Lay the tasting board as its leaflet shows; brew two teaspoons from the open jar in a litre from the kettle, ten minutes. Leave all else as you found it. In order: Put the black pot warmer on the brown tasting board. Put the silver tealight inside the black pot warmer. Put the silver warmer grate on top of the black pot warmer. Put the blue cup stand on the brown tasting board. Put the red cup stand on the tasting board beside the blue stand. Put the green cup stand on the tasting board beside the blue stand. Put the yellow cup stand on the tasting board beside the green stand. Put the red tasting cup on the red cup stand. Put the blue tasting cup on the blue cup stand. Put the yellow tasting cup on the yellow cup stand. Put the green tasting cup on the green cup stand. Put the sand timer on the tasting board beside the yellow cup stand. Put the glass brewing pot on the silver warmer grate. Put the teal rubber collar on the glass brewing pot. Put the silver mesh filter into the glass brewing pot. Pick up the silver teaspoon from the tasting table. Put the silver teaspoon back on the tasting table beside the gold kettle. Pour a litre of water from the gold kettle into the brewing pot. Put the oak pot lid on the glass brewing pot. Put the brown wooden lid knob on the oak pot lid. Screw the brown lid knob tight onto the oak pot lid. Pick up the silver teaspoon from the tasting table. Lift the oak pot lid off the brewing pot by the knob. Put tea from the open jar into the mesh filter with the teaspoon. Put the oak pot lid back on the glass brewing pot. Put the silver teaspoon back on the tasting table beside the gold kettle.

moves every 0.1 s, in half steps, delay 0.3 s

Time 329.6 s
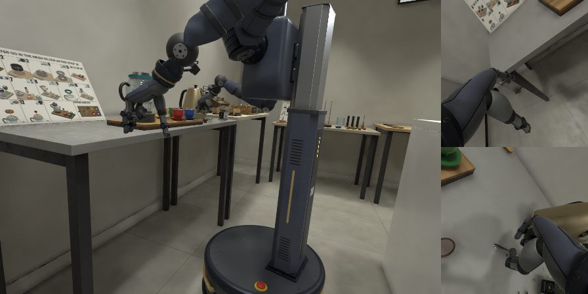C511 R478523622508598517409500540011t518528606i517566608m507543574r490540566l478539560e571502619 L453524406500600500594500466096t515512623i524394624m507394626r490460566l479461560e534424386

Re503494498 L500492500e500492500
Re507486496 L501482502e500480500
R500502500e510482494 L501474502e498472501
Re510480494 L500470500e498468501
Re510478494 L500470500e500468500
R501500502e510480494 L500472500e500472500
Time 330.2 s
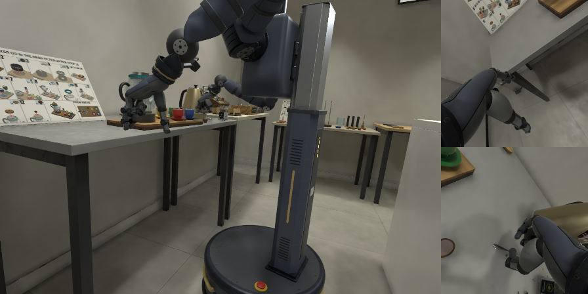C511 R478523622508598517409500540011t518528606i517566608m507543574r490540566l478539560e572500618 L453520406500600500594500466096t515512623i524394624m507394626r490460566l479461560e534420386

R501498502e506486494 L500480500e500480500
Re503492498 L500490500e500490500
Le500496500
hold
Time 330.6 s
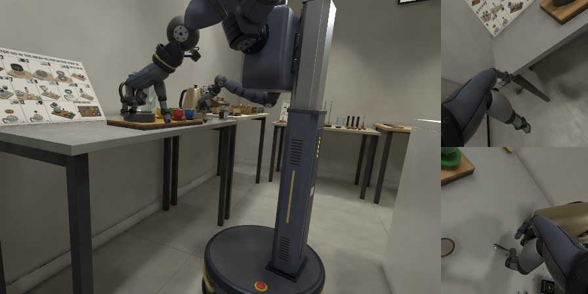C511 R478523622508598517409501541011t518528606i517566608m507543574r490540566l478539560e573496617 L453514406500600500594500466096t515512623i524394624m507394626r490460566l479461560e534415386

hold
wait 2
R506500501 B501500502
R507500500 L502498496e501494502 B502500504
R510500501500502500500 L506498494500498500500e496486505 B503500508
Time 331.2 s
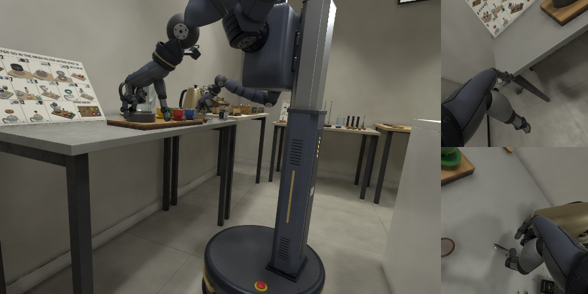C511 R478523622508598517409500540011t518528606i517566608m507543574r490540566l478539560e574495617 L453514406500600500594500466096t515512623i524394624m507394626r490460566l479461560e534413386

R514500500 L508500490e492480505 B504500511
R520500502500502500500 L510502489500498500500e492480505 B505500514
R527500505500504500500 L508500490500496500500e492482505 B506500516
R532500506500504500500 L506500491e492484505 B507500518
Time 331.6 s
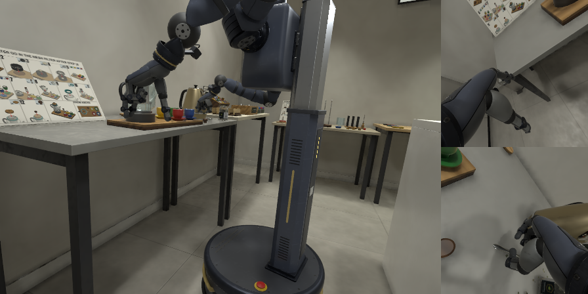C511 R477523622507598517408500540011t518528606i517566608m507543574r490540566l478539560e572495618 L455514404500600500595500468096t515512623i524394624m507394626r490460566l479461560e534411387

R538502507500506500500 L510502489496504500500e492486505 B508500520
R541500509500506500500 L511504488493504500500e493488504 B508500521
R545500512500508500500 L511504488495500496500e495490503 B509500522
R551500513500508500500 L509502492498498497500 B509500523
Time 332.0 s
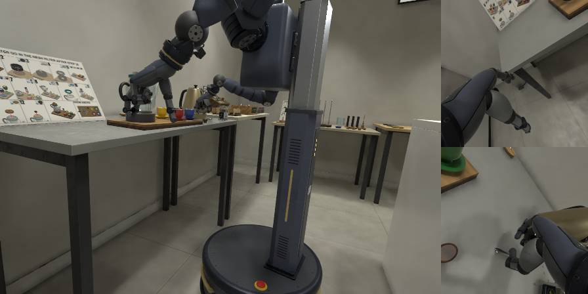C511 R475523620507598517407500538011t518528606i517566608m507543574r490540566l478539560e570494621 L459514399500600500597500474096t515512623i524394624m507394626r490460566l479461560e536407388

R552500515500508500500 L506502494499498498500 B509500524
R552500515499508498500 B509500523
R553500516499510498500 L500500500 B509500522
R551500517500510500500 L495498503 B509500521
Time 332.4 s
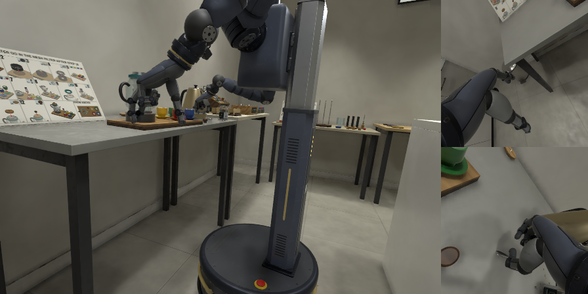C511 R474523619506598517407499537011t518528606i517566608m507543574r490540566l478539560e569490626 L465515392502600496598498481096t515512623i524394624m507394626r490460566l479461560e540406390

R548500517502508499500 L493498504501502502500 B508500520
R546500516502508499500 L493496507 B507500518
R544500513500508500500 L491496508502502503500 B506500516
R539500513500506500500 L489496512508496505500 B506500513
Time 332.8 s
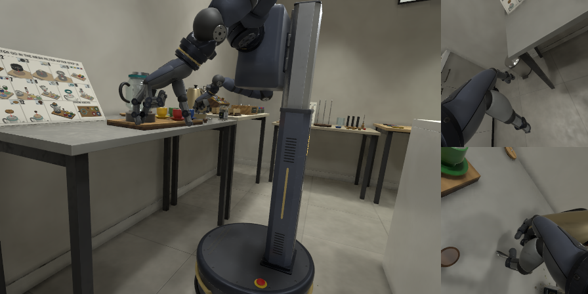C511 R474523620506598517407500537011t518528606i517566608m507543574r490540566l478539560e569486630 L468515388502600496599497487096t515512623i524394624m507394626r490460566l479461560e542406390

R535500514499506498500 L489498509507496503500e511514498 B505500511
R528500511499506498500 L490498506e510516496 B503500508
R521500508500504500500 L492498505500502500500e510516496 B502500505
R517498508500504500500 L492500505500504500500e504512495 B501500502
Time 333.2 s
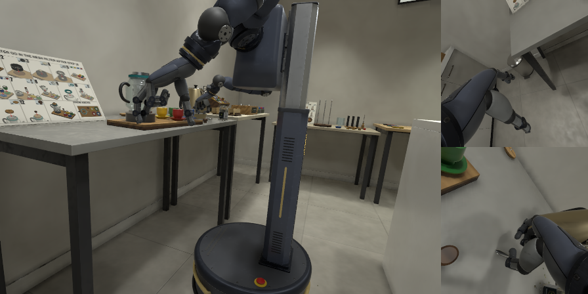C511 R475523620507598517407500538011t518528606i517566608m507543574r490540566l478539560e569476635 L469514388500600500600500493096t515512623i524394624m507394626r490460566l479461560e547408391

R513500506 L490500506e500512496
R509500506500502500500 L490500506e501508497
R505500504 L494500506500502500500e513520499
Le512516500
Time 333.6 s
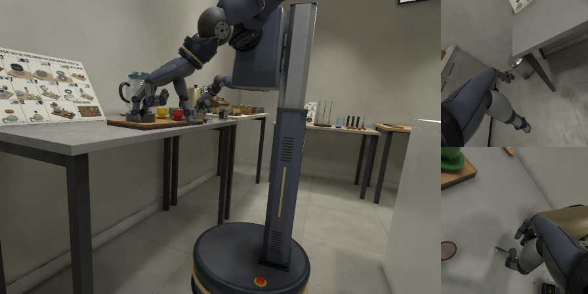C511 R477523622508598517408500540011t518528606i517566608m507543574r490540566l478539560e570471637 L468514388500600500600501492096t515512623i524394624m507394626r490460566l479461560e549411390

R503500501 L500500500e490490499
Le490490499
L500500500e510510501
Le513512501
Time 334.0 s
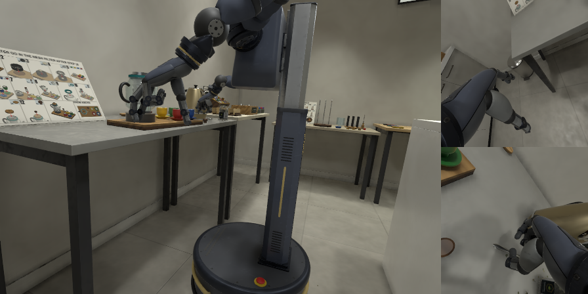C511 R478523622507598517408500540011t518528606i517566608m507543574r490540566l478539560e571470637 L467514389499600500600501491096t515512623i524394624m507394626r490460566l479461560e549412390

hold
hold
Re495482508
Re490466514
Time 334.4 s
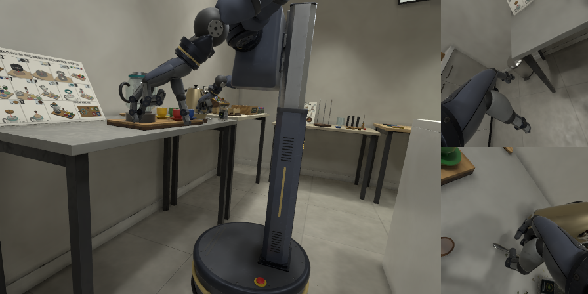C511 R478523622507598517408500540011t518528606i517566608m507543574r490540566l478539560e571470637 L467514389499600500600501491096t515512623i524394624m507394626r490460566l479461560e551414390

Re488460515
Re488460515 L500500500
Re489466512
Re491474508
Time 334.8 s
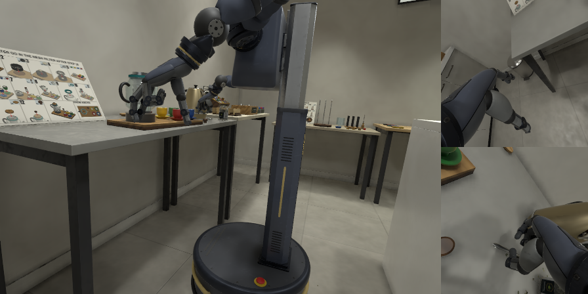C511 R478523622508598517408500540011t518528606i517566608m507543574r490540566l478539560e569464639 L467514389500600500600500491096t515512623i524394624m507394626r490460566l479461560e550413390

Re493476507
Re492480505
Re494480506
hold
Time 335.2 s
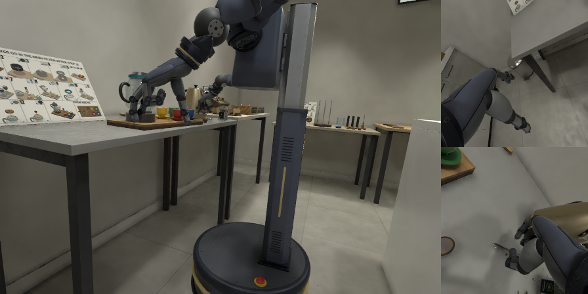C511 R478523622508598517408500540011t518528606i517566608m507543574r490540566l478539560e567458642 L467514389500600500600500491096t515512623i524394624m507394626r490460566l479461560e550413390

Re493484504
hold
Re495486503
hold
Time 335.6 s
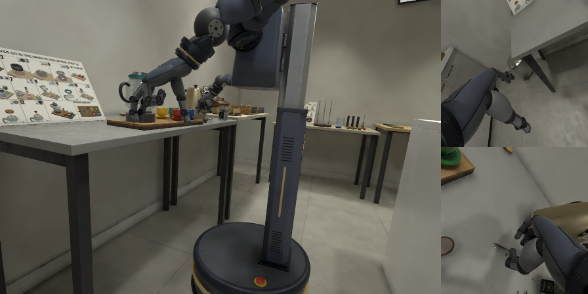C511 R478523622507598517408500540011t518528606i517566608m507543574r490540566l478539560e566455642 L467514389500600500600500491096t515512623i524394624m507394626r490460566l479461560e550413390

Re493484504
hold
Re492486503
hold
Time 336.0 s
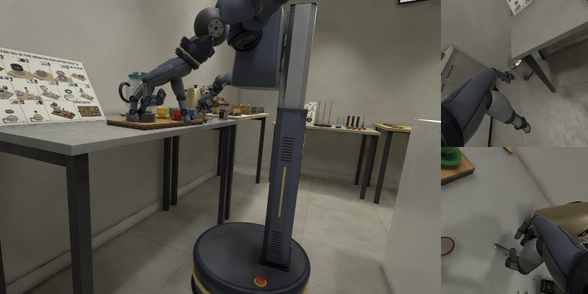C511 R478523622507598517408500540011t518528606i517566608m507543574r490540566l478539560e565452643 L467514389500600500600500491096t515512623i524394624m507394626r490460566l479461560e550413390

Re492488503
hold
hold
hold
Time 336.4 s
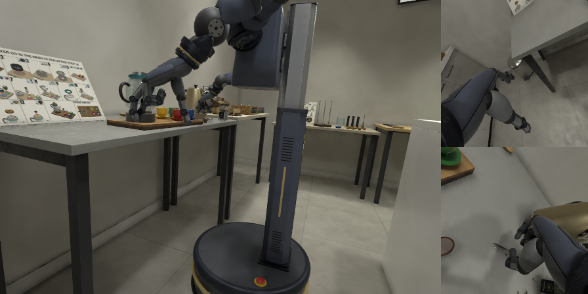C511 R478523622508598517408500540011t518528606i517566608m507543574r490540566l478539560e563449644 L467514389500600500600500491096t515512623i524394624m507394626r490460566l479461560e550413390

R502506499500498500500
R501516497500494500500
R502532496500488500500
R501542494500486500500
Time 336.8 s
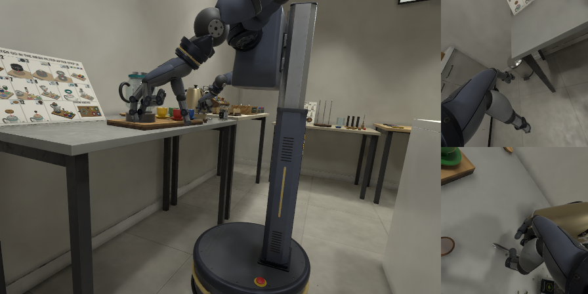C511 R478523622507598517408500540011t518528606i517566608m507543574r490540566l478539560e563448644 L467514389500600500600500491096t515512623i524394624m507394626r490460566l479461560e550413390

R501538494500490500500
R501530497500494500500
R500520500
R500510500
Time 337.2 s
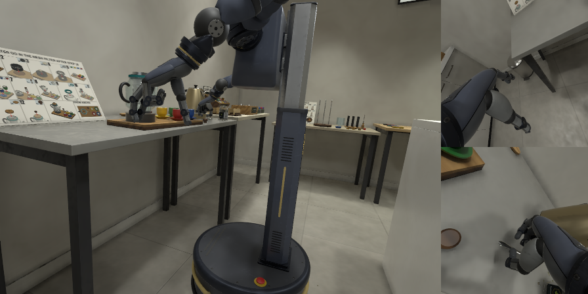C511 R478531621506598518405500532011t518528606i517566608m507543574r490540566l478539560e562450644 L467514389500600500600500491096t515512623i524394624m507394626r490460566l479461560e550413390

R500504500
R500502500
hold
hold
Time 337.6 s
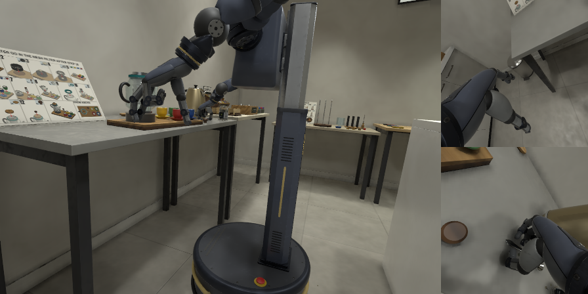C511 R478534621506598518405500531011t518528606i517566608m507543574r490540566l478539560e561451644 L467514389500600500600500491096t515512623i524394624m507394626r490460566l479461560e550413390

hold
R500502500
R500504500t500503500i501496500
Rt500504500i501495500
hold
Rt500503500i500495500
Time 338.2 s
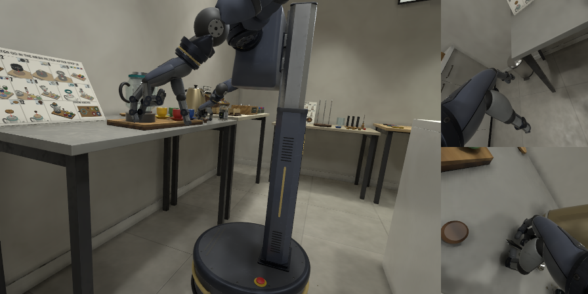C511 R478535621506598518405500531011t518528606i517566608m507543574r490540566l478539560e561451644 L467514389500600500600500491096t515512623i524394624m507394626r490460566l479461560e550413390

Ri500495500
Rt500502500
Rt500503500i501496501
Rt500503500i501496501
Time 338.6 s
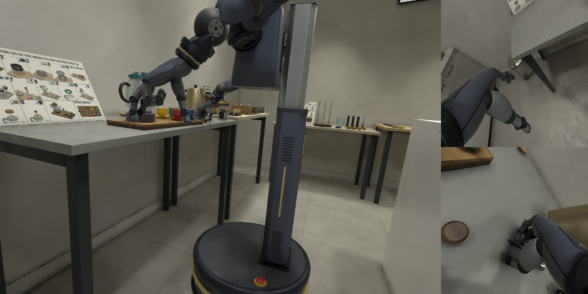C511 R478535621506598518405500531004t518532607i518560607m507543574r490540566l478539560e561451644 L467514389500600500600500491096t515512623i524394624m507394626r490460566l479461560e550413390

Rt500501500i501496501
Rt500501498i500499498m500500499r500500499
Rt500503497i500498497m500500497r500500497l501501498
Ri500498498
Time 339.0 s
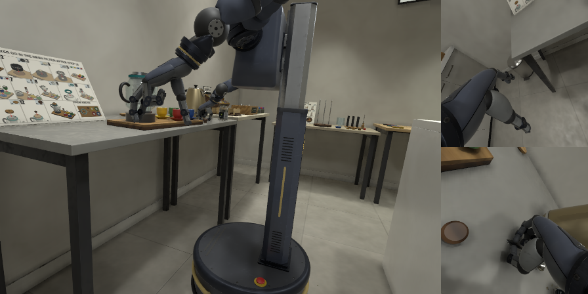C511 R478535621506598518405500531000t518535607i519556608m507543574r490540566l478539560e561451644 L467514389500600500600500491096t515512623i524394624m507394626r490460566l479461560e550413390

Rt500504499i500496499m500500497r500500497l501500497
Rm500500497r500500497l500500498
Rr500501498l500500498
R501502502t501504499m500500498r500501498
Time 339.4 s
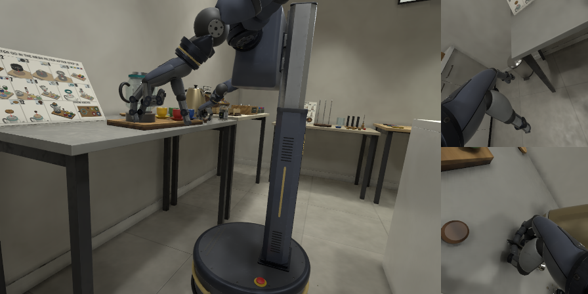C511 R478535621506598518405500531000t518535605i519555607m507543572r490540564l479540558e561451644 L467514389500600500600500491096t515512623i524394624m507394626r490460566l479461560e550413390

hold
hold
hold
hold
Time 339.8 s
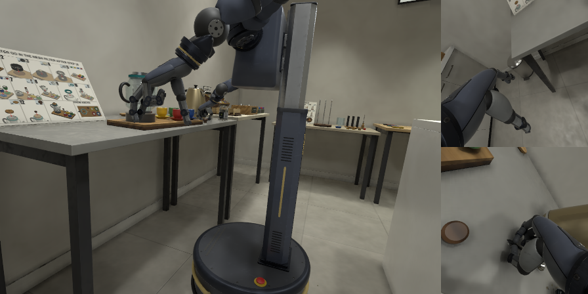C511 R478535621506598518405500531000t517535606i519555607m507543569r490541561l479540556e561451644 L467514389500600500600500491096t515512623i524394624m507394626r490460566l479461560e550413390

hold
hold
hold
hold
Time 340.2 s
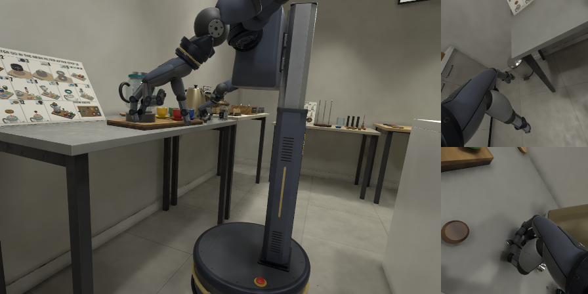C511 R478535621506598518405500531000t518536606i519554607m507543568r490541561l479540555e561451644 L467514389500600500600501491096t515512623i524394624m507394626r490460566l479461560e550413390

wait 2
R500500500
R500498500
R498496501
R498488501m500501499l500501499
R500480500m500501498r500501499
R500478500r500501498l500501498
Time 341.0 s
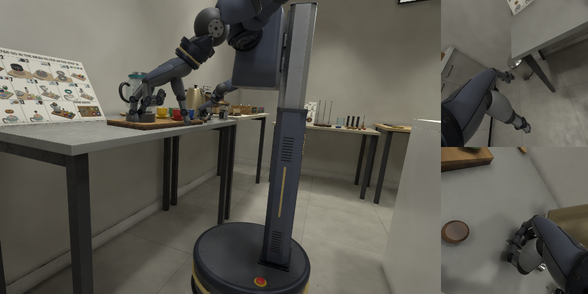C511 R478535621506598518405500531000t518536606i519554607m507543568r490541561l479540555e561451644 L467514389500600500600500491096t515512623i524394624m507394626r490460566l479461560e550413390

R500480500
R500484500m500500499
R500490500
hold
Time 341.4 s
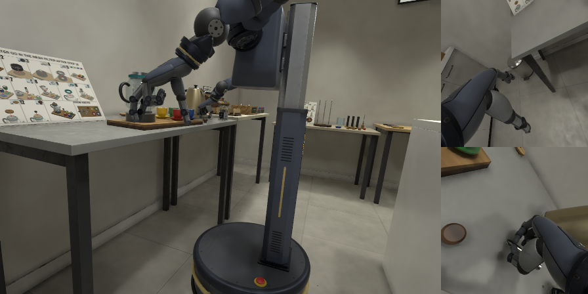C511 R478531621506598518405500531000t518536606i519553607m507544567r490542559l478541554e563450644 L467514389500600500600500491096t515512623i524394624m507394626r490460566l479461560e550413390

R500498500
hold
hold
R500490500
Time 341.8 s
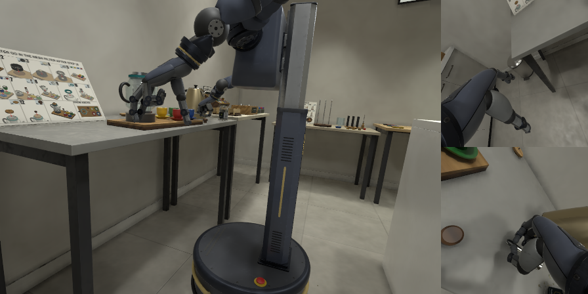C511 R478529621506598518405500531000t518536606i519553607m507544566r490542559l478541553e563449643 L467514389500600500600500491096t515512623i524394624m507394626r490460566l479461560e550413390

R501478502
R507458503496496500500
R516440507491494501500
R533428515483488503500
R549424521474482504500
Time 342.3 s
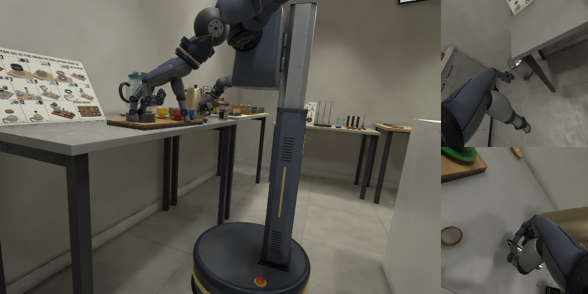C511 R479525621506598517405500530000t518536606i519553607m507544566r490542559l478541553e566447643 L467514389500600500600500491096t515512623i524394624m507394626r490460566l479461560e550413390

R554424525472480504500t500504498i501497499m500500499r500500499
R550426530471482506500e590474451
R543432534471482506500m500500501e569492456
R541438538470482505500i500497499r500500501e548504467
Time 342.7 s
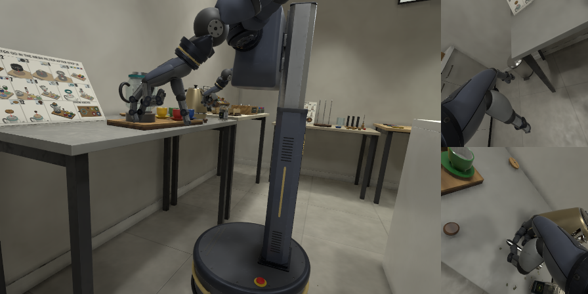C511 R487510624503600503402502520000t518536606i519553607m507544566r490542559l478541553e587438636 L467514389500600500600500491096t515512623i524394624m507394626r490460566l479461560e550413390

R536450539466484502500l501500501
R529462538464488499500m500500501r500500502
R523470540463490497500t500505498m500500501l500499501
R518472540463488497500
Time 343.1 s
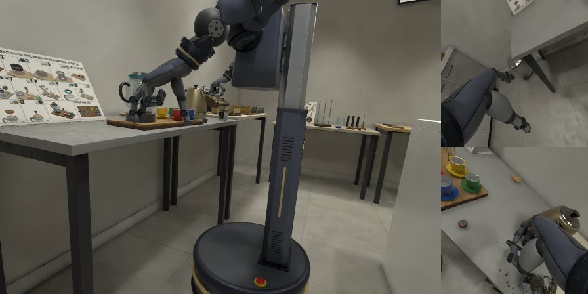C511 R496495631500598482400501507000t518536607i519553607m507544566r490542558l478541553e599438628 L467514389499600500600501491096t515512623i524394624m507394626r490460566l479461560e550413390

R519474542464488499500
R520474544464490499500
R519476545465490496500
R518478543465490496500
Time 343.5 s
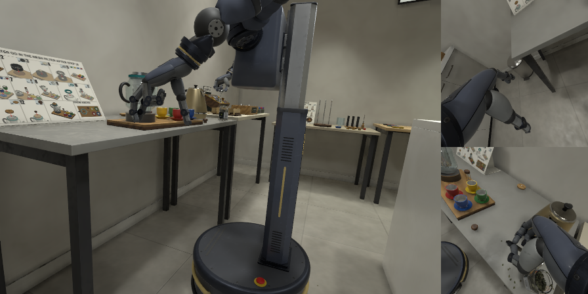C511 R501489638503591459400502499000t517536607i519553607m507544567r490542560l478540554e596440630 L467514389500600500600500491096t515512623i524394624m507394626r490460566l479461560e550413390

R518478543465490496500
R518478543465490496500
R517486539468490499500
R513496532474492500500
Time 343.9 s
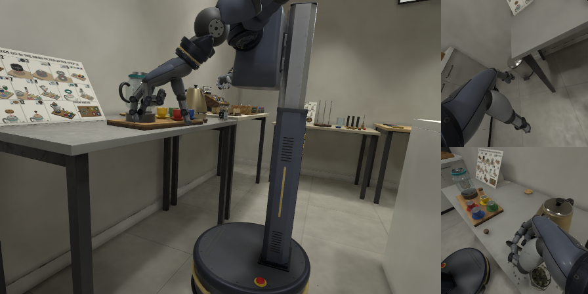C511 R506482648509574434401502489000t517537606i519553607m507544567r490542560l478540554e585441637 L467514389500600500600500491096t515512623i524394624m507394626r490460566l479461560e550413390

R507504519485494498500
R504510507i501496498m500500501
R502508499499500498500
Rm500500499r499500499l501501499
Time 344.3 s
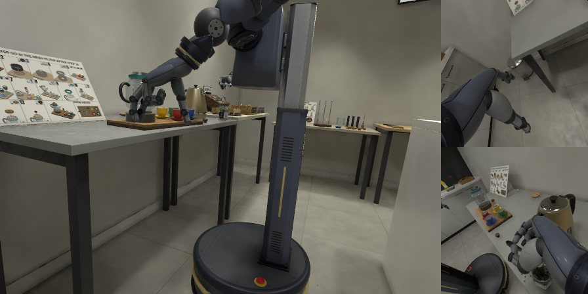C511 R509479655514558420402500483000t517537606i519553607m507544567r490542560l478540554e575443641 L467514389500600500600501491096t515512623i524394624m507394626r490460566l479461560e550413390

hold
Rr500500498l500501499
Rt500503499i500497499m500500498l500500499
Rr500501498l500500499
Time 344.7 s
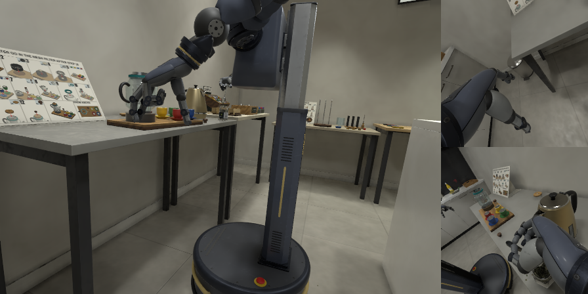C511 R510480655515557419402500482000t517538606i519552607m507544568r490542560l478540554e575443641 L467514389500600500600501491096t515512623i524394624m507394626r490460566l479461560e550413390

R500500500t501505498i501496498m500501498l500501498
Rt501506497i501495497m500501498r500501498
hold
Rt501507497i501494497
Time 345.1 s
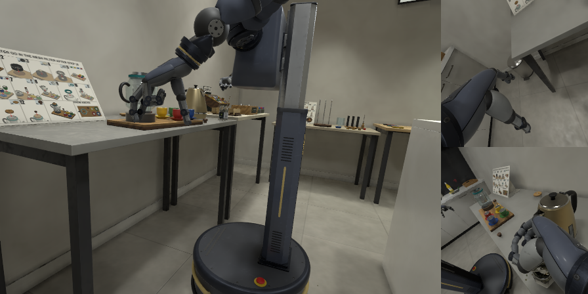C511 R510480655515557419402500482000t517539606i519550607m507544565r490542558l478541553e575443641 L467514389500600500600500491096t515512623i524394624m507394626r490460566l479461560e550413390

hold
hold
Rt501507496i499494496
hold
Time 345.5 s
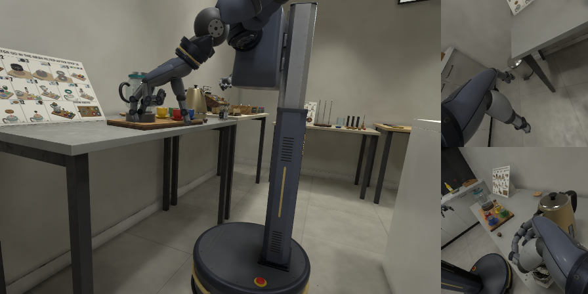C511 R509480655515557419402500482000t517540606i521550607m507545563r490543556l478542551e575443641 L467514389500600500600500491096t515512623i524394624m507394626r490460566l479461560e550413390

Rt501507496
Ri498495497
hold
hold
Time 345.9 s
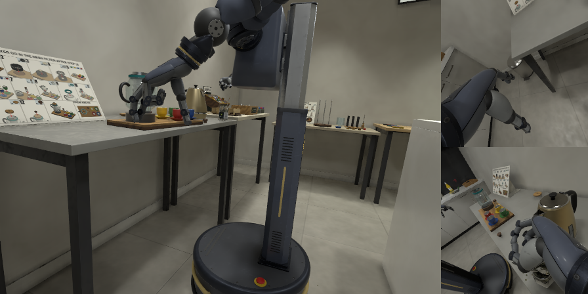C511 R509480655515557419402500482000t517541606i523549606m507545563r490543556l478542551e575443641 L467514389500600500600500491096t515512623i524394624m507394626r490460566l479461560e550413390

hold
hold
hold
hold
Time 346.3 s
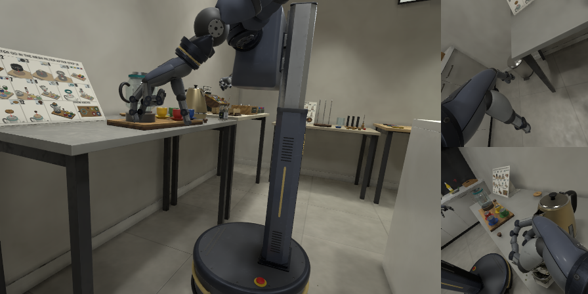C511 R509480655515557419402500482000t517541606i523549606m507545563r490543556l478542551e575443641 L467514389500600500600500491096t515512623i524394624m507394626r490460566l479461560e550413390

hold
hold
R500496500 L500496500
R500500500 L500500500
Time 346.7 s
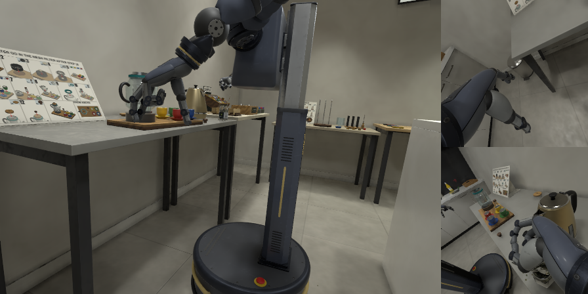C511 R509480655515557419402500482000t517541606i523549606m507545563r490543556l478542551e575443641 L467514389500600500600500491096t515512623i524394624m507394626r490460566l479461560e550413390

hold
hold
hold
hold
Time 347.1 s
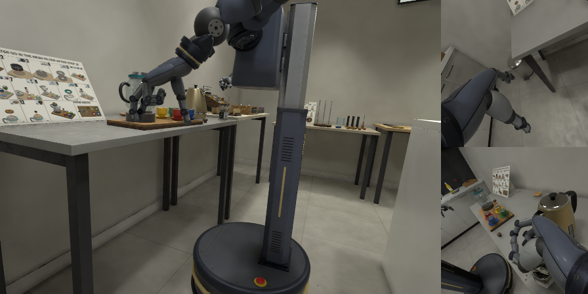C511 R510480655515557419402500482000t517541606i523549606m507545563r490543556l478542551e575443641 L467514389500600500600500491096t515512623i524394624m507394626r490460566l479461560e550413390

hold
hold
B494500500
B481500500
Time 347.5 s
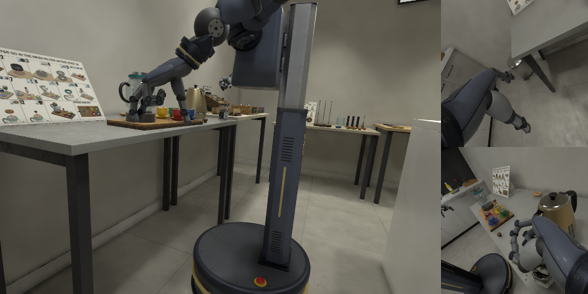C511 R510480655515557419402500482000t517541606i523549606m507545563r490543556l478542551e575443641 L467514389500600500600500491096t515512623i524394624m507394626r490460566l479461560e550413390

B466500500
B454500500
B448500499
B449500499
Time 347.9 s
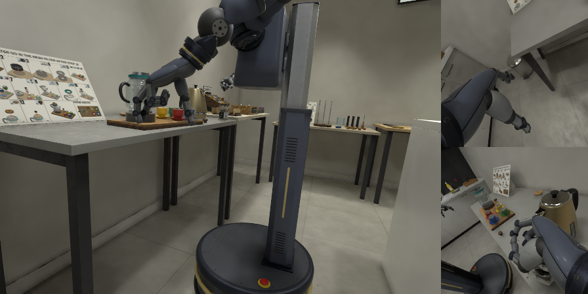C511 R515481653515557419402501482000t517541606i523549606m507545563r490543556l478542551e582443638 L473514387500600500600500491096t515512623i524394624m507394626r490460566l479461560e558413387

B458500500
B471500500
B486500500
hold
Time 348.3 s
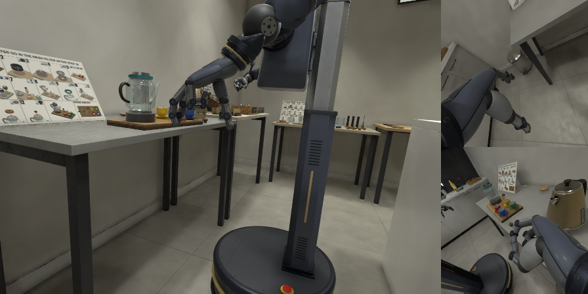C511 R536480646515557419402500482000t517541606i523549606m507545563r490543556l478542551e598443633 L493514379499600500600501491096t515512623i524394624m507394626r490460566l479461560e574413381

hold
hold
hold
hold
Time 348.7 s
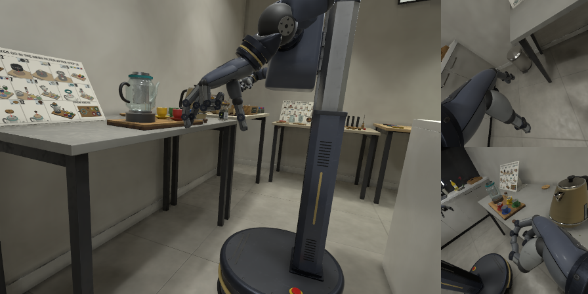C511 R540480644515557419402500482000t517541606i523549606m507545563r490543556l478542551e606443630 L498514378499600500600501491096t515512623i524394624m507394626r490460566l479461560e581413379

hold
hold
hold
hold
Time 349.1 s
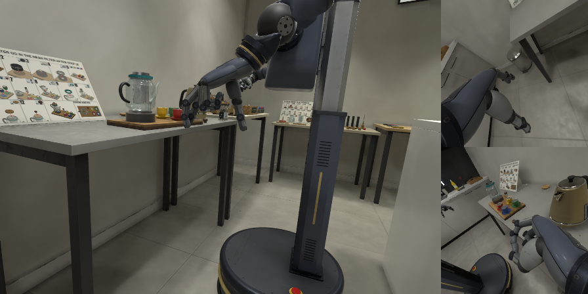C511 R540480644515557419402500482000t517541606i523549606m507545563r490543556l478542551e605443630 L498514378499600500600501491096t515512623i524394624m507394626r490460566l479461560e581413379

R502498499
R500490500e500490500 L500490500e500490500
R500474500e500474500 L500474500e500474500
R500460500e500462500 L500460500e501462502
